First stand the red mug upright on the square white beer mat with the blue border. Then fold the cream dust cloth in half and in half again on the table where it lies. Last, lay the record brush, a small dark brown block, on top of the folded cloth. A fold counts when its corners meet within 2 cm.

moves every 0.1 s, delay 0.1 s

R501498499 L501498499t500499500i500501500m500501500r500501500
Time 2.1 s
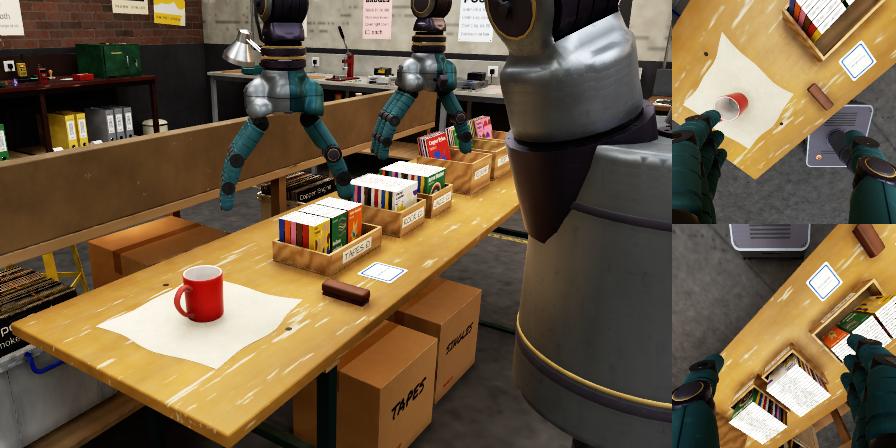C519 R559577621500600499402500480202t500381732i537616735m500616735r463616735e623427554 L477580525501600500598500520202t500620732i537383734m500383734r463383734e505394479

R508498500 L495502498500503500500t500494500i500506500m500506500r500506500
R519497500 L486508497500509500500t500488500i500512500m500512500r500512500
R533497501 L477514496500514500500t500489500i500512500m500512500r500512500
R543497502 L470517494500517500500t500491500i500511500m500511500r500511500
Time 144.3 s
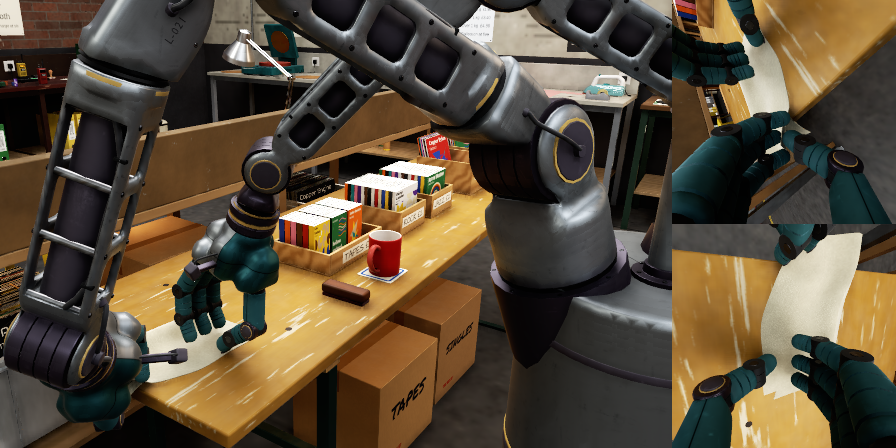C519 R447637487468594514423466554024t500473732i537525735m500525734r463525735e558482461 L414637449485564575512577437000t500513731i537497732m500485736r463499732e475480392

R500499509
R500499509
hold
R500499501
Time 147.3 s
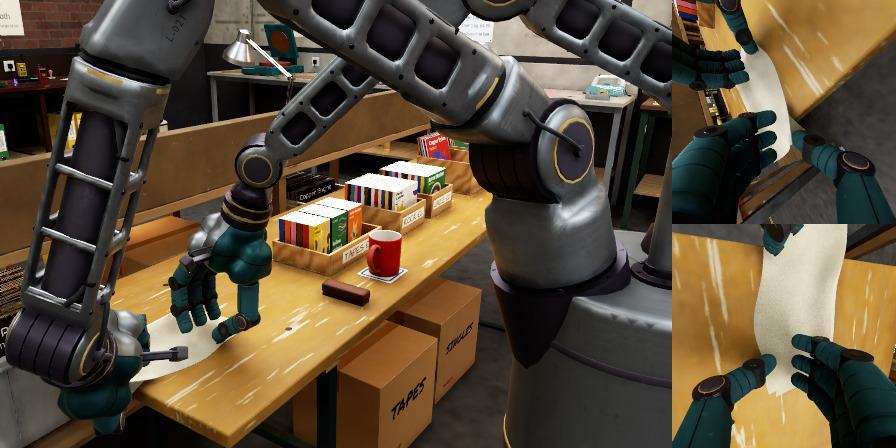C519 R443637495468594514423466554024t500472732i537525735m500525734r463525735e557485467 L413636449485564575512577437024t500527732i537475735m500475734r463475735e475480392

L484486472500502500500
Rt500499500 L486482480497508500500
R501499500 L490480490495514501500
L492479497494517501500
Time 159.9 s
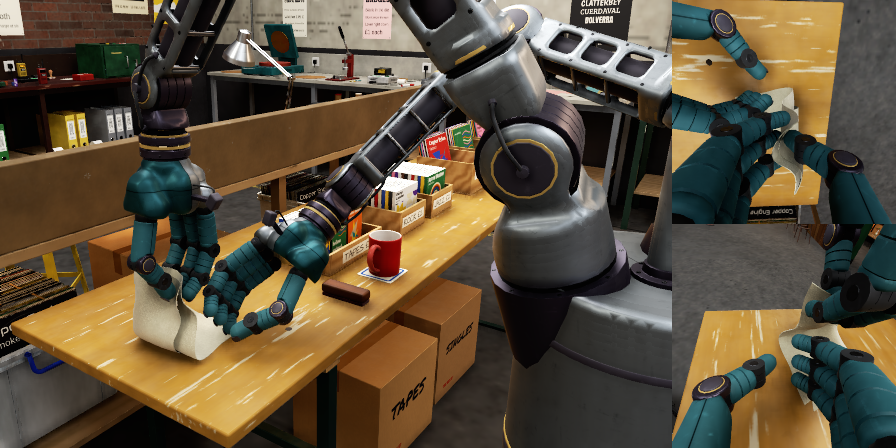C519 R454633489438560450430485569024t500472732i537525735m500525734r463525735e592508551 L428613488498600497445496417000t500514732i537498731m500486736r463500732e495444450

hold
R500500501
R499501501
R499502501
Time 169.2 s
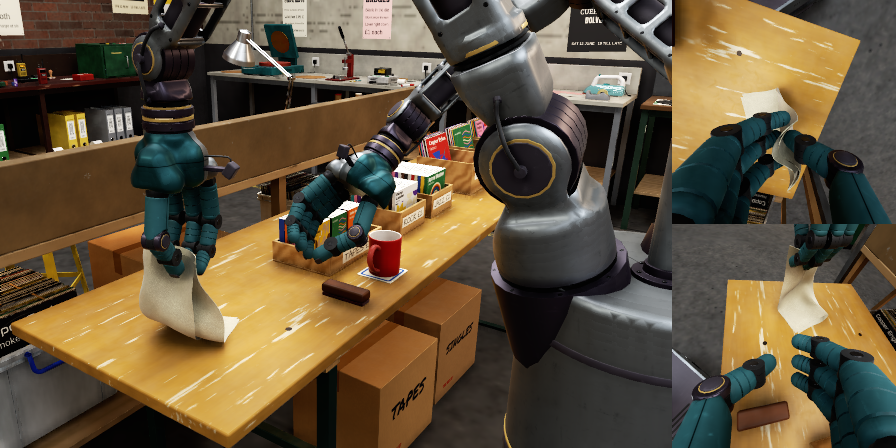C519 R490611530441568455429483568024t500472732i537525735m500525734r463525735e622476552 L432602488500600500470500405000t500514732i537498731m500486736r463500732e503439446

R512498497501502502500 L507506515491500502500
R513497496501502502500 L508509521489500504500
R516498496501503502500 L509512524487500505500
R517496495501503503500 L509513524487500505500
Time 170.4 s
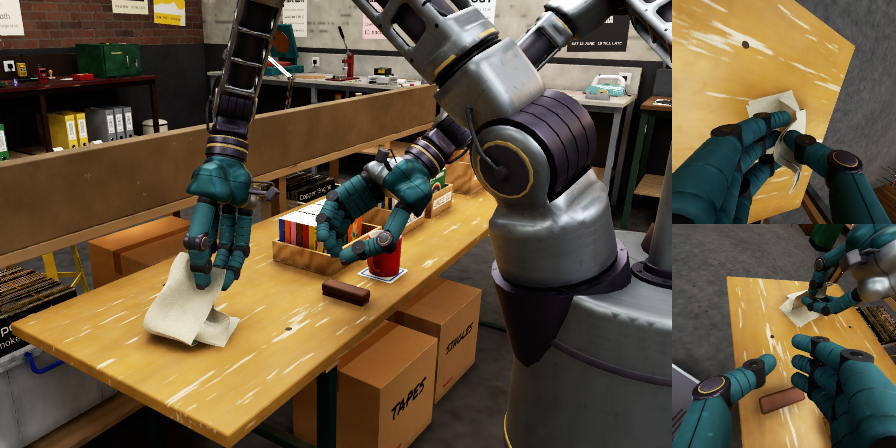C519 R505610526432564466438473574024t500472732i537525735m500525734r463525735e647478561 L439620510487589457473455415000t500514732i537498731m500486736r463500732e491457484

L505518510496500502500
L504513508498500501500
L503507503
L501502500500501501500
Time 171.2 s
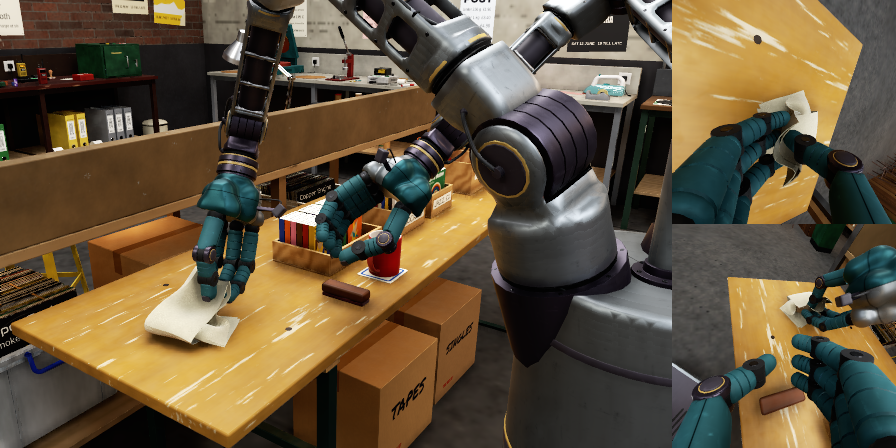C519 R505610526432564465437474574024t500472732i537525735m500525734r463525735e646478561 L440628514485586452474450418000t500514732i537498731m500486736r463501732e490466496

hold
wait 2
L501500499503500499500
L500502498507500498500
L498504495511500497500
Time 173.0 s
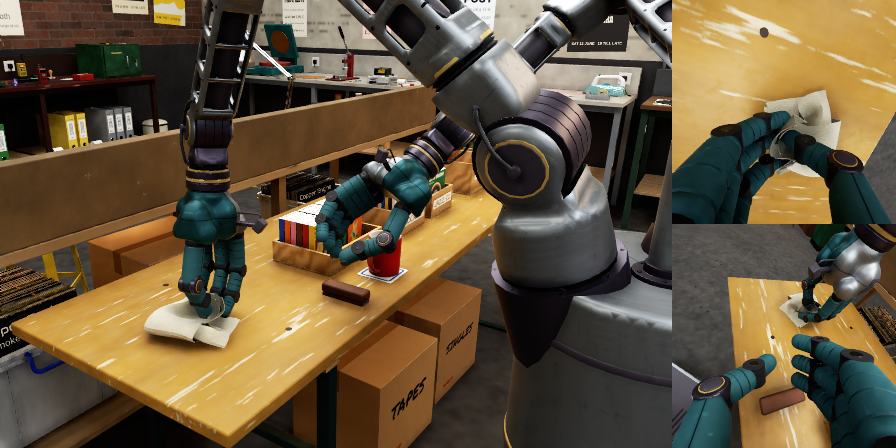C519 R505610526432564465437474573024t500472732i537525735m500525734r463525735e646478561 L438635511496599490470489405000t500513731i537498731m500485736r463500732e484458469

L503500501502500499500t500498497i500491502m500504497r500491501
L502499501502500499500t500515500i500475503m500488498r500483501
L502499501502500499500t500524501i500466503m500485498r500464503
L502498502502500499500t500528502i500475501m500482499r500470502
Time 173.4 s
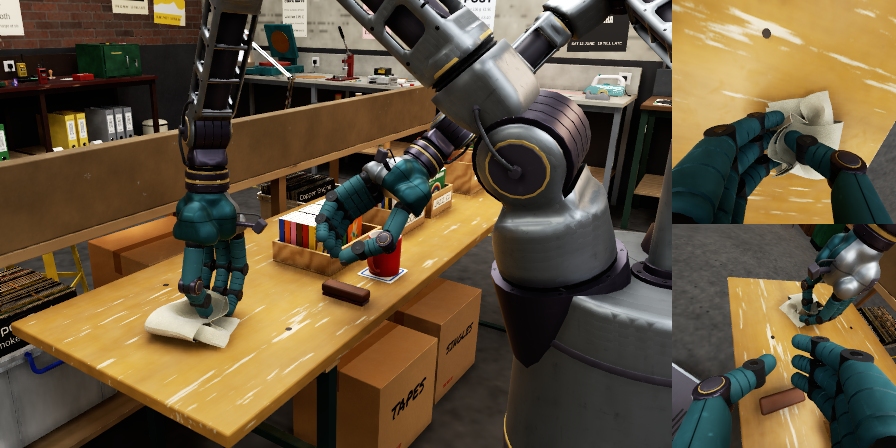C519 R505610526432564465437474574024t500472732i537525735m500525734r463525735e646478561 L438635511497600492470491405011t500519730i537482734m500480735r463488733e484458469

L502498502503500499500t500518501i500485500m500485500r500479501
L502497503
L502497502502500500500
L502497502503500500500
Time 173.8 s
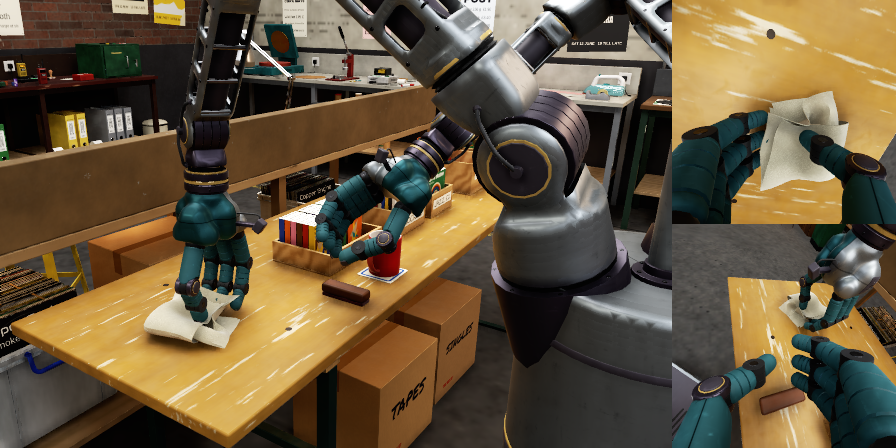C519 R505610526432564465437474574024t500472732i537525735m500525734r463525735e646478561 L439635513498600495469494405051t500541732i537462734m500462734r463462735e483458467

L502498502503500499500
L502498502502500499500
L502498503502500499500
L502497502503500499500
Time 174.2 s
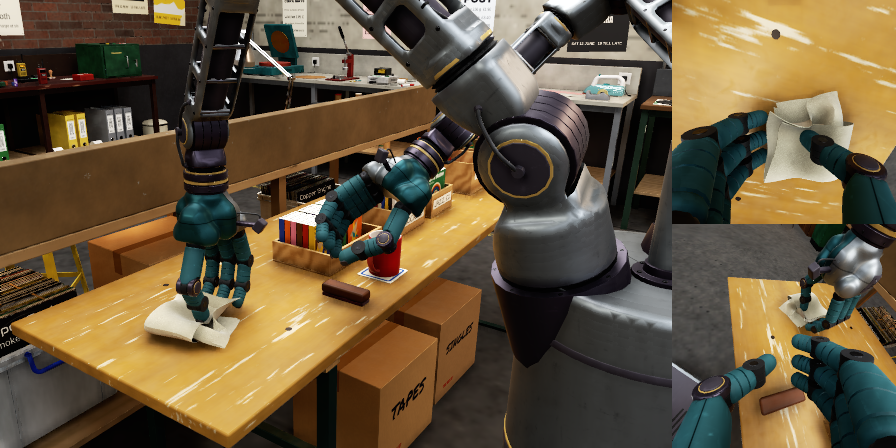C519 R505610526432564465437474574024t500472732i537525735m500525734r463525735e646478561 L439635514499600498469498405052t500542732i537461734m500461735r463461735e483458465

L501497501
L501497502503500500500
L502497503
L502497502502500499500
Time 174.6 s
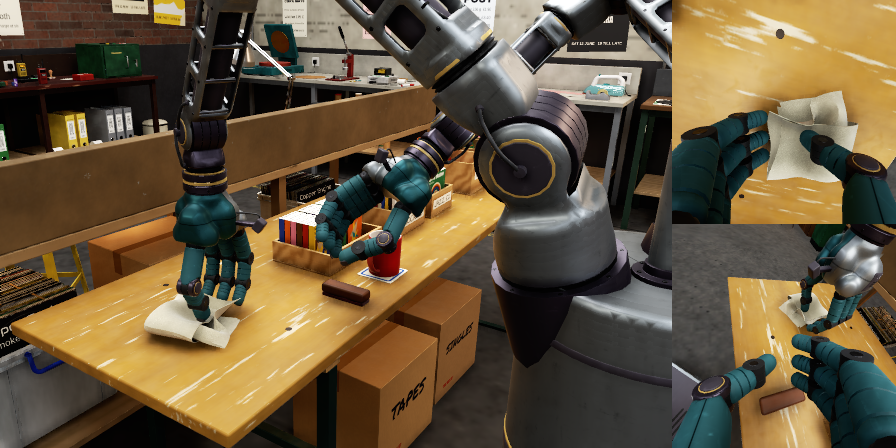C519 R505610526432564465437474574024t500472732i537525735m500525734r463525735e646478561 L439635515500600501469501405052t500542732i537461734m500461735r463461735e482458464

L503497501502500499500
L502498501502499499500
L502498501502500499500
L501498501
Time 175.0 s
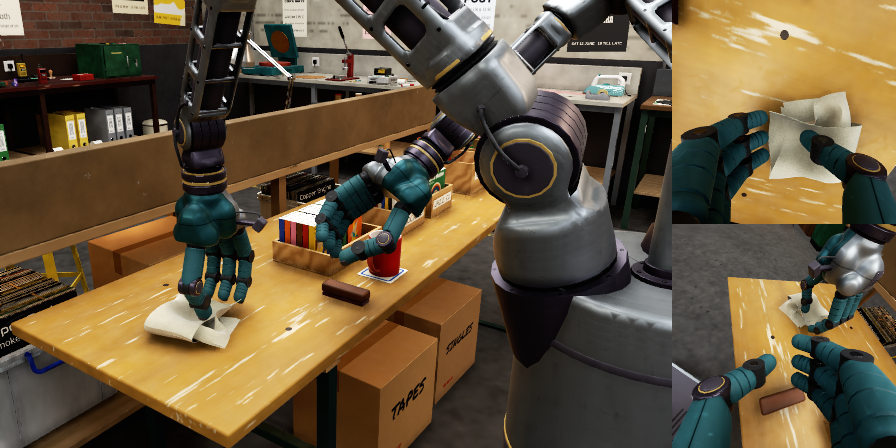C519 R505610526432564465437474574024t500472732i537525735m500525734r463525735e646478561 L440635516501600504470504405052t500542732i537461734m500461735r463461735e482458462

L501498500501500500500
hold
hold
L501496499
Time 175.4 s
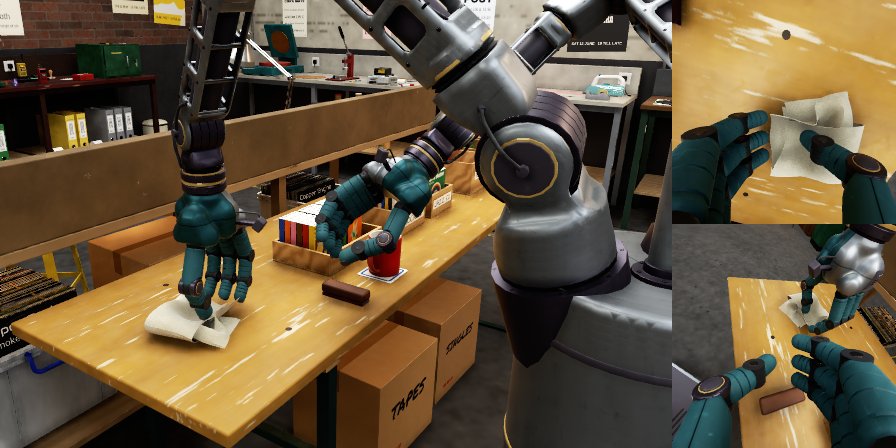C519 R505610526432564465437474574024t500472732i537525735m500525734r463525735e646478561 L440635517502600505470505405052t500542732i537461734m500461735r463461735e482458461

L501494499
L501491499
L501489499
L501484499
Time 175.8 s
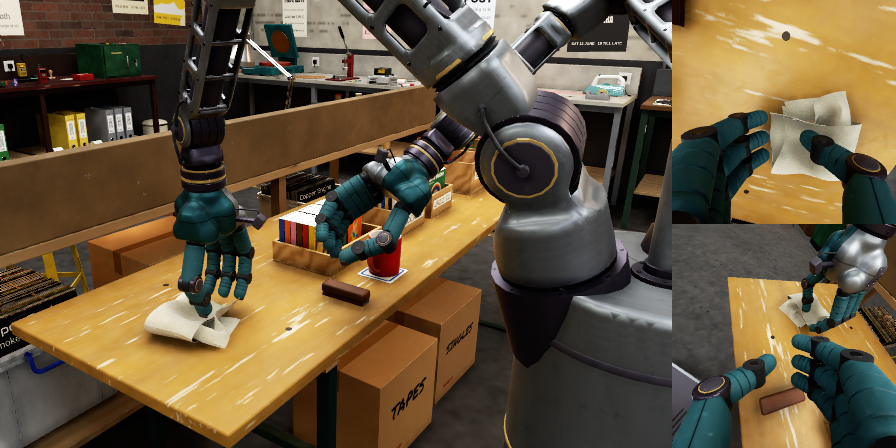C519 R505610526432564465437474574024t500472732i537525735m500525734r463525735e646478561 L440632517501600505470505405052t500542732i537461734m500461735r463461735e483457461

L501480499
L501477500
L502476500
L501478500
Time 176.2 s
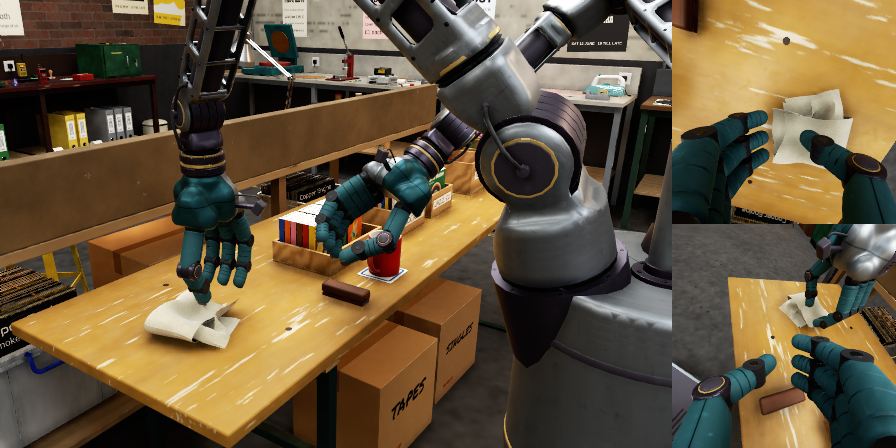C519 R505610526432564465437474574024t500472732i537525735m500525734r463525735e646478561 L440625517501600505470505405052t500542732i537461734m500461735r463461735e486453458

L501483499
L501491499
L501496499
hold
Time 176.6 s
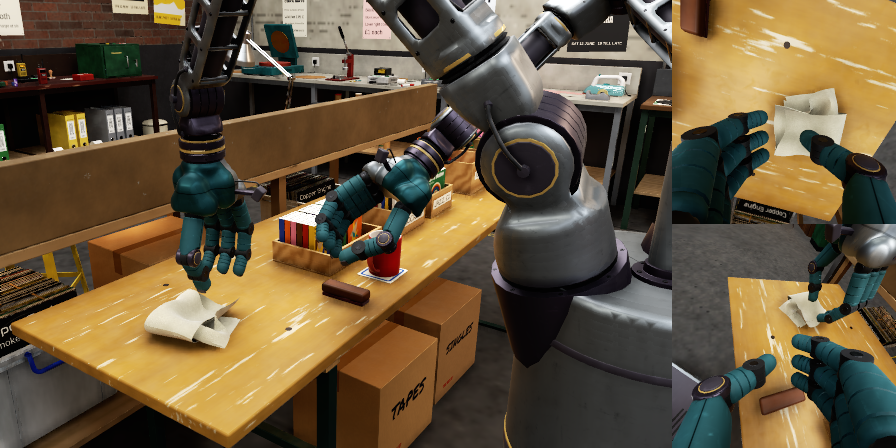C519 R505610526432564465437474574024t500472732i537525735m500525734r463525735e646478561 L440619517501600505470505405052t500542732i537461734m500461735r463461735e489450456

hold
L507501492500507499500t500497500i500502500m500503500r500503500
L512504484499515498500t500491500i500508500m500508500r500509500
L515505478499518498500t500488500i500512500m500512500r500512500
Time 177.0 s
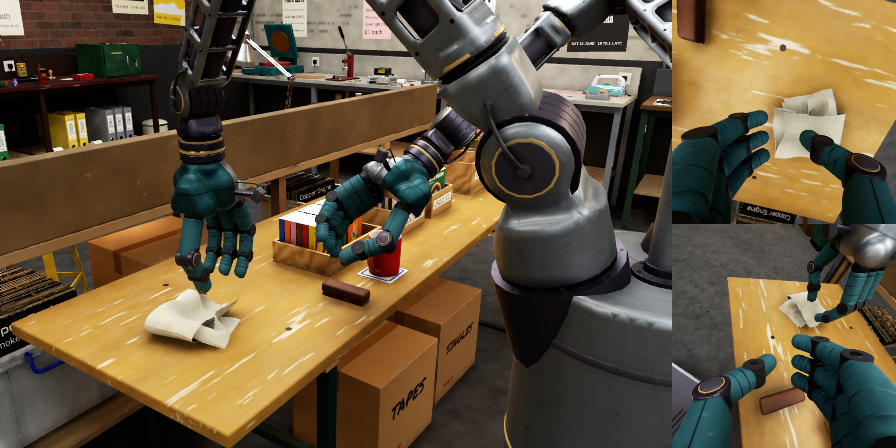C519 R505610526432564465437474574024t500472732i537525735m500525734r463525735e646478561 L442620515503600504463505407049t500540732i537462734m500463734r463463735e489450456

L515504479499518498500t500488500i500512500m500512500r500512500
L516505478499519498500t500499500i500501500m500501500r500501500
L516506479499519498500t500495498i500502499m500502499r500502499
L515509480498517498500t500497500i500502500m500503500r500503500
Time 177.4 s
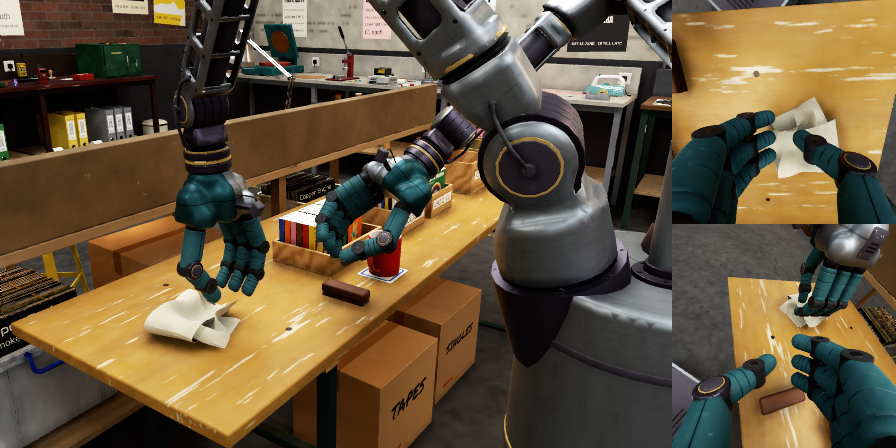C519 R505610526432564465437474574024t500472732i537525735m500525734r463525735e646478561 L448623506506600502439505421030t500531732i537472734m500472735r463473735e489449452

L513512482498515498500t500495500i500504500r500505500
L510517488499509498500i500504500m500504500
L505519493t500499500i500501500m500501500r500501500
L503517497t500494498i500503499m500503499r500503499
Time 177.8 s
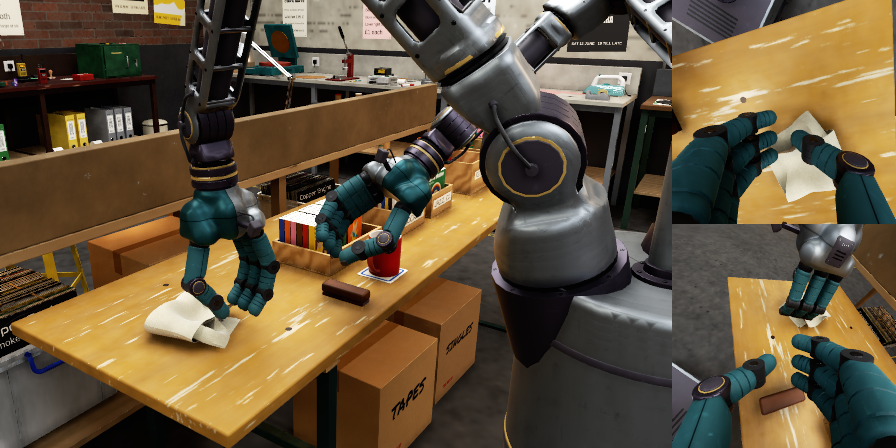C519 R505610526432564465437474574024t500472732i537525735m500525734r463525735e646478561 L452630500509600499426506433021t500526732i537476734m500477734r463477734e487451451

L502513498t500499500i500499500m500500501r500501500
L501506499t500496499i500502500m500502500r500502500
Lt500493498i500504499m500504499r500504499
Lt500501501i500499501m500501500r500499500
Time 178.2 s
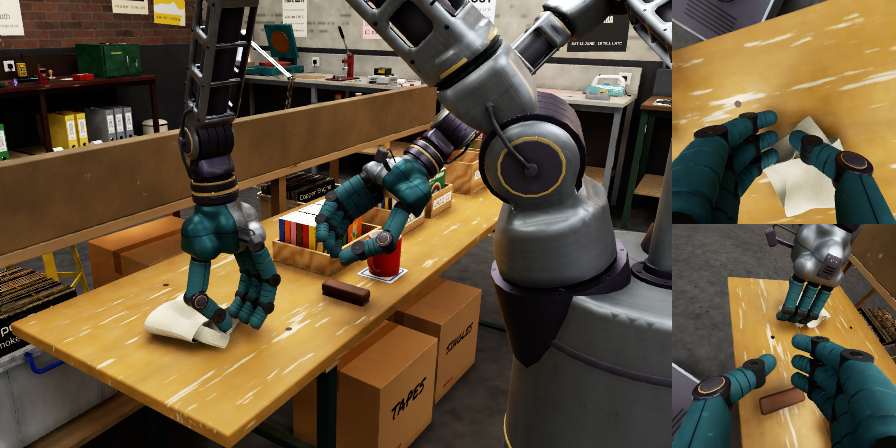C519 R505610526432564465437474574024t500472732i537525735m500525734r463525735e646478561 L453635499509600499426506433017t500523731i537477734m500478735r463479734e483455453

Li500500501m500499500
hold
hold
hold
L500503498502503498500t500501500
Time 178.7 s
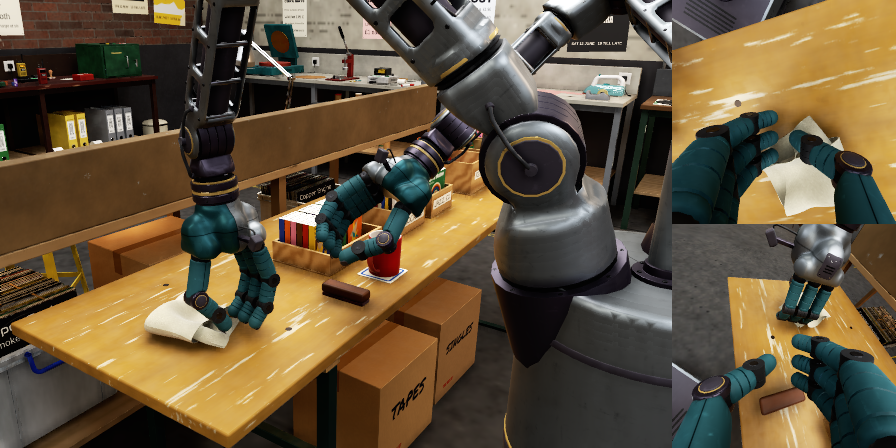C519 R505610526432564465437474574024t500472732i537525735m500525734r463525735e646478561 L453635499509600499426506433017t500524732i537478735m500478734r463478734e483455453

L498507497503506496500
L498508496503504497500
L500506498
L502504499501500500500t500502500
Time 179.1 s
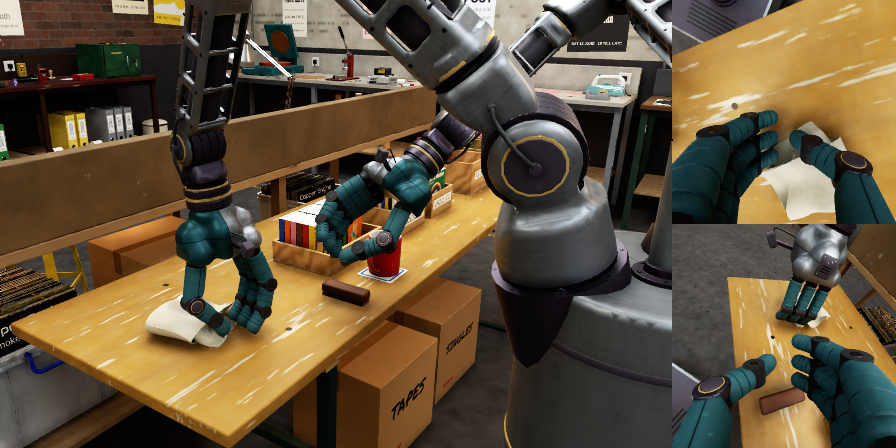C519 R505610526432564465438474574024t500472732i537525735m500525734r463525735e646478561 L452638499513599501423511437018t500524731i537478735m500478734r463478734e480458451

Lt500503501
L502503500
Lt500503502
hold
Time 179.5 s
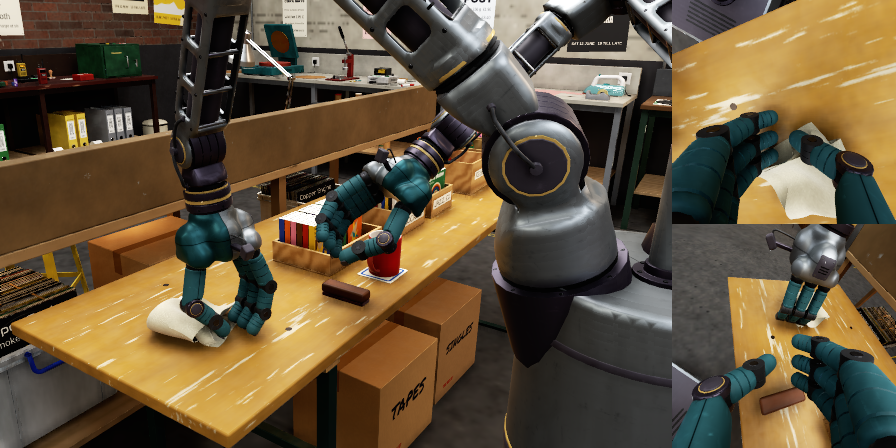C519 R505610526432564465437474574024t500472732i537525735m500525734r463525735e646478561 L452638499512599501423510437017t500523731i537478735m500478734r463478734e480458451

L502503499t500504502
L502503499500500499500t500504503
L502502500498500502500
L503501500496499505500t500505503
Lt500506503
L501501499498500501500
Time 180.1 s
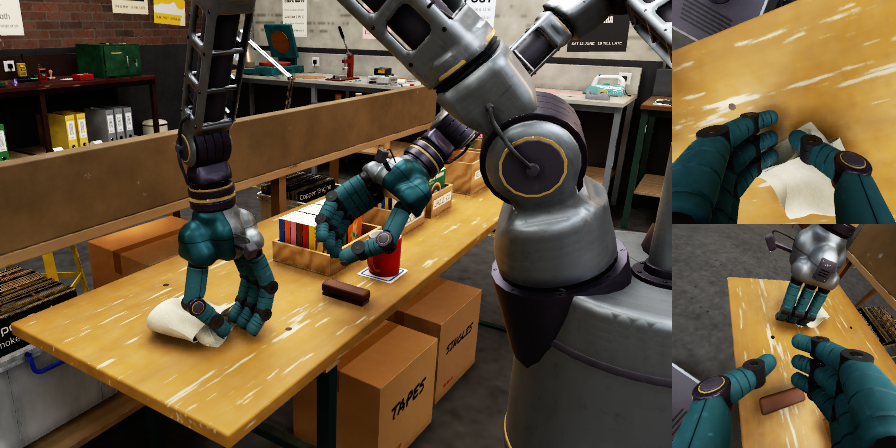C519 R505610526432564465437474574024t500472732i537525735m500525734r463525735e646478561 L452638499508600499423506436017t500523732i537478735m500478734r463478734e482457454

Lt500506502
hold
L502501499500500500500t500508502i500498500m500498500r500498500
L503501499497498504500t500515501i500492500m500492500r500492500
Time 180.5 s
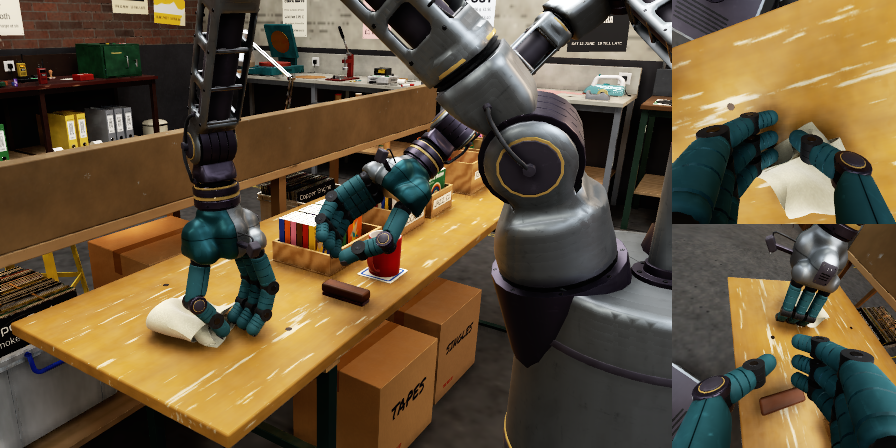C519 R504610526432564465437474573024t500472732i537525735m500525734r463525735e646478561 L452638499507600497423503436018t500524732i537478735m500478734r463478734e482456455

L504501499494495507500t500522501i500487500m500487500r500487500
L504501499495493505500t500522500i500489500r500488500
L502500498498493502500t500517500r500488502
L501500497500493500500r500489502
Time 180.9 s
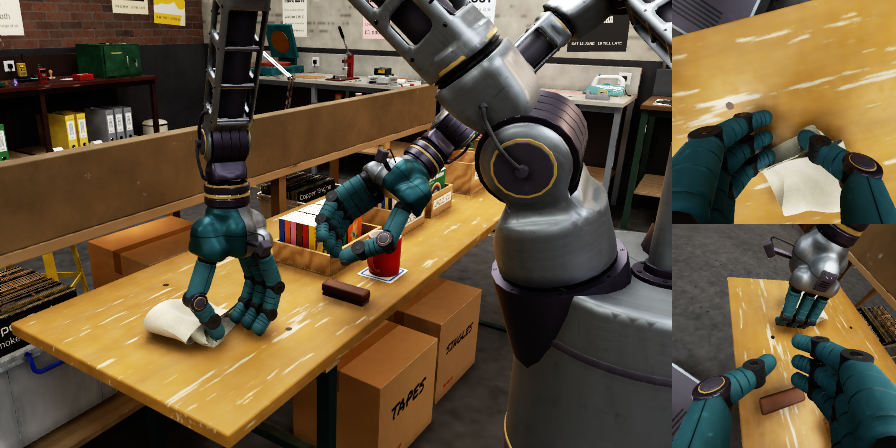C519 R505610526432564465437474574024t500472732i537525735m500525734r463525735e646478561 L452638499501600492427495431046t500542733i537467735m500467734r463471733e485455461

L501500496500494499500t500503499i500501500r500494502
L502500497499494499500t500491498i500504499m500503499r500500501
L502500497499494499500t500484497i500506498m500505499r500504500
L501501496499494500500t500482496i500507498m500507498r500506499
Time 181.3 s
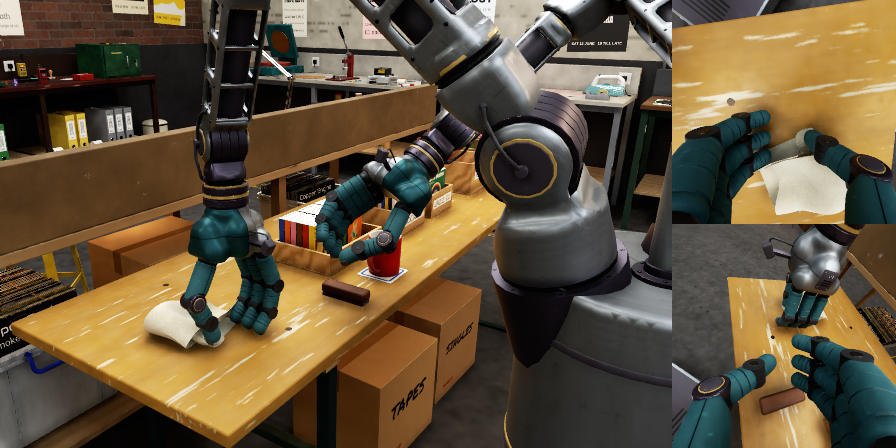C519 R505610526432564465438474574024t500472732i537525735m500525734r463525735e646478561 L453638498502600493434496425054t500548732i537466735m500465734r463466733e485454460

L501501495499495500500m500505499
L501500496500496499500t500493499m500504500r500504500
L501499497500497499500t500499501i500501501m500501501r500502501
L501499498499498500500t500502502
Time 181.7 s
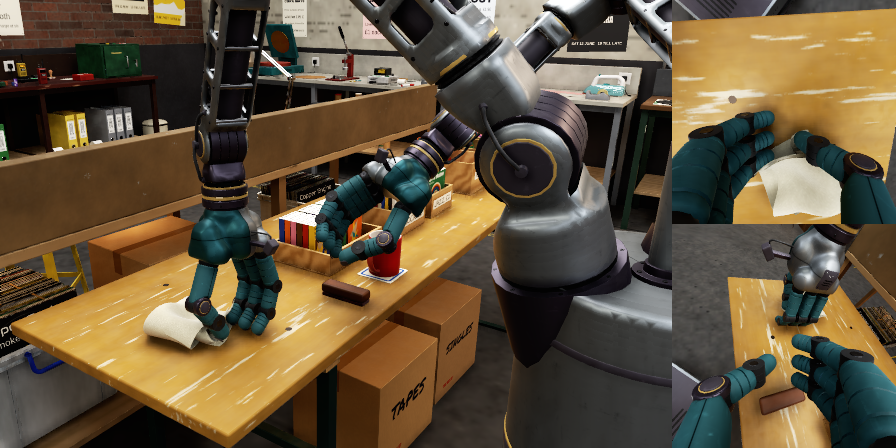C519 R505610526432564465437474574024t500472732i537525735m500525734r463525735e646478561 L453638497503600493439497421031t500531728i537472733m500472733r463471732e485454460

Lt500503502
Lt500503501r500500501
Lt500503501
L501498498
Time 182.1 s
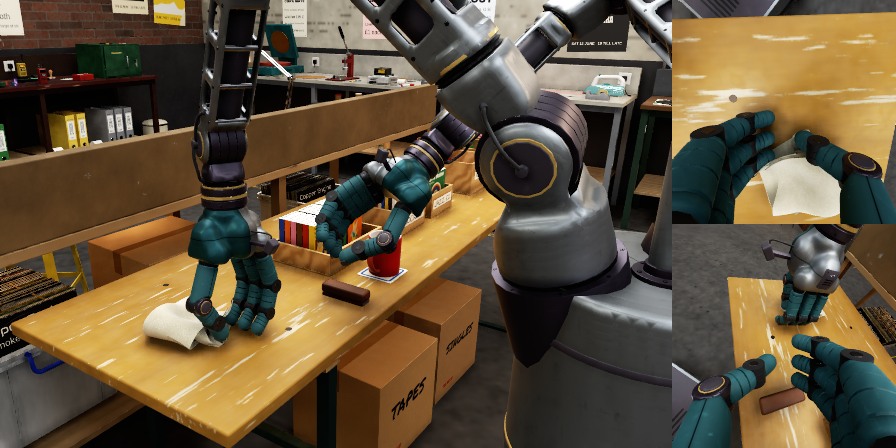C519 R505610526432564465437474574024t500472732i537525735m500525734r463525735e646478561 L453638497503600493441496420033t500533730i537473734m500472734r463472733e485454460

L502490498t500504501i500496501m500496501r500497501
L504480498t500508501i500489501m500490501r500491501
R502498499 L503471500t500510501i500486501m500487501r500487501
L501469502i500489500m500489500r500489500
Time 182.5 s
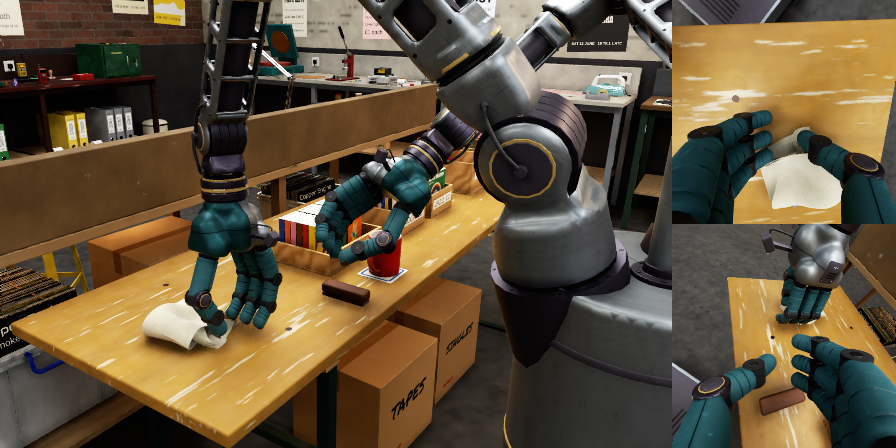C519 R504610526432564465437474573024t500472732i537525735m500525734r463525735e646478561 L453633496503600493441496420045t500539731i537466735m500465735r463466734e487452458

L495474510499497501500i500494500m500494500r500494500
L489480518498494502500
L485487523497492502500e494508512
L483492525497491503500t500501500
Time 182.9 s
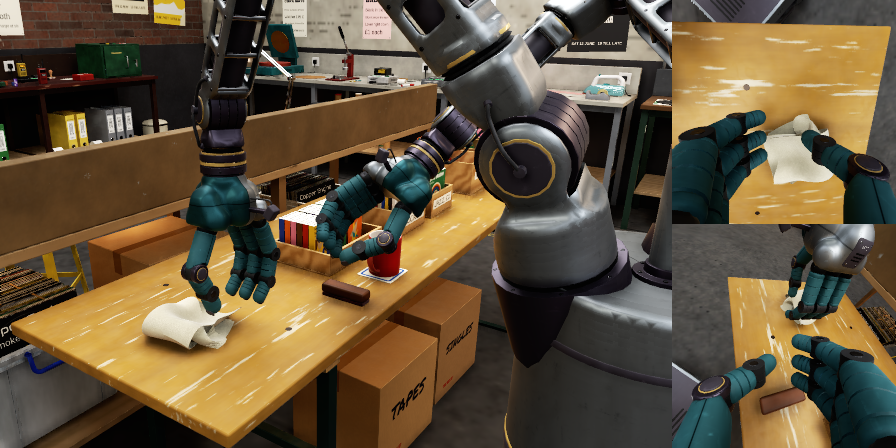C519 R505610526432564465438474574024t500472732i537525735m500525734r463525735e646478561 L450624502501600492445494417059t500544732i537458735m500458735r463458734e492447457

L482494524497490504500
L482493525497491504500
L483492525498491504500
L484492525498491504500
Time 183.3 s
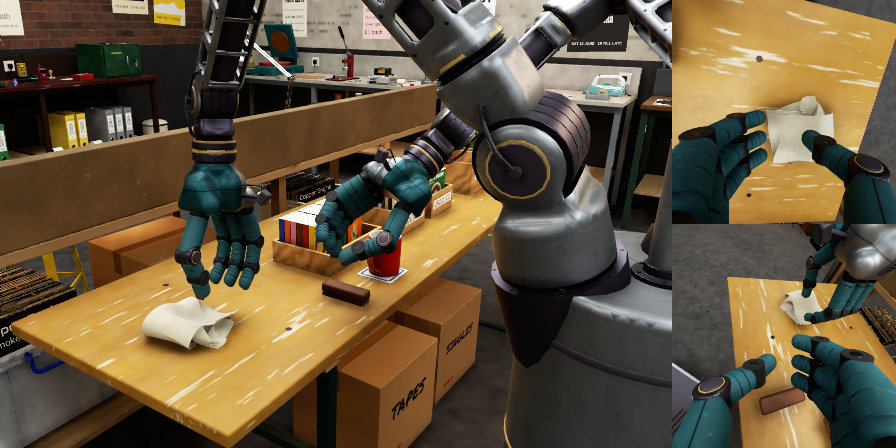C519 R505610526432564465437474574024t500472732i537525735m500525734r463525735e646478561 L442621512499599487458488410059t500545732i537458735m500458735r463458734e489451463

L484493523498491505500
L485493521498493505500
L491495513499496503500
L498497504
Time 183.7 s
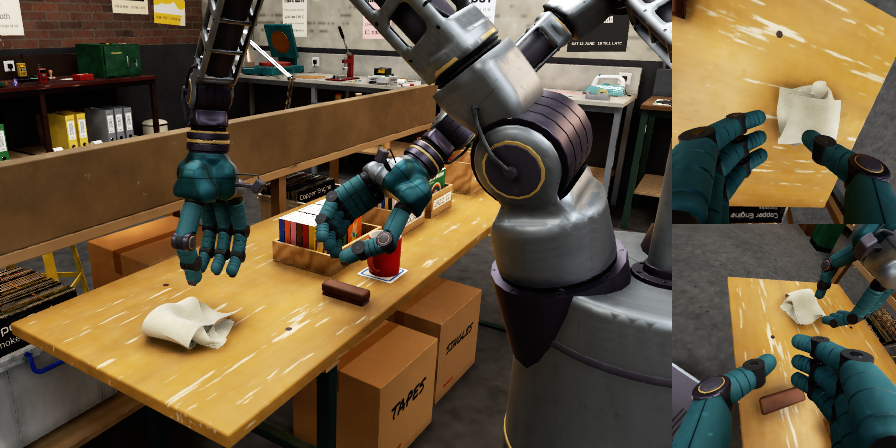C519 R505610526432564465438474574024t500472732i537525735m500525734r463525735e646478561 L435619521496598483470483406059t500545732i537458735m500457735r463458734e488455471

hold
hold
L497507502500497501500
L492517504500494501500
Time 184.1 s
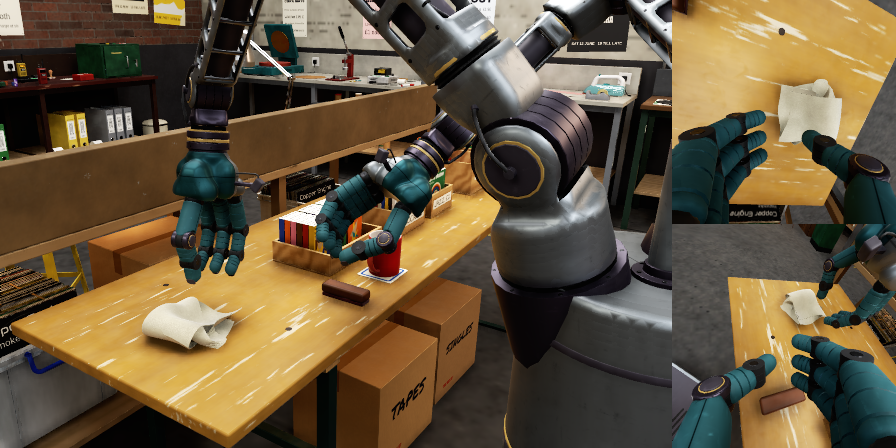C519 R505610526432564465437474574024t500472732i537525735m500525734r463525735e646478561 L435619522495598483471482406059t500545732i537458735m500457735r463458734e488455472

L489524505500493500500
L490524504500494500500
L495522503500496501500
L499519501
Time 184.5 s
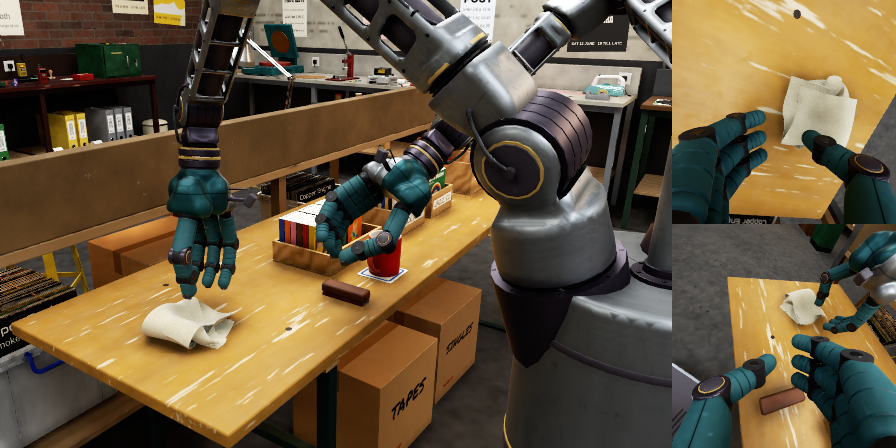C519 R504610526432564465438474574024t500472732i537525735m500525734r463525735e646478561 L430630524497598481480481404059t500545732i537458735m500457735r463458734e483463478

L501514500
L501510499
L501504499
L501500499
